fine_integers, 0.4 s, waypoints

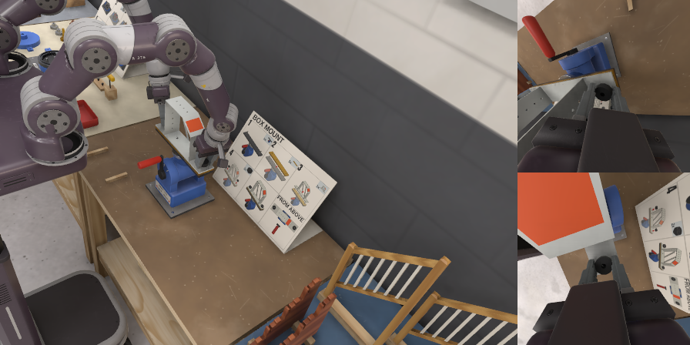R 461 -216 249, 0 30 -95, 99 -13 -4, 30. L 461 19 250, 0 -31 -95, 50 82 -27, 31. Base. Camera -134 -985 1113, 55 50 -67, 77 -62 18
46147,-21624,24877,-21789,-19072,-2993,2989,46116,1875,25008,7786,29239,-4736,3139,0,0,0

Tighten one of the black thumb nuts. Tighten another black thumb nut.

46138,-21581,24940,-27508,-6866,-981,2514,46094,1927,24968,19522,21625,-3535,2590,6,36,0
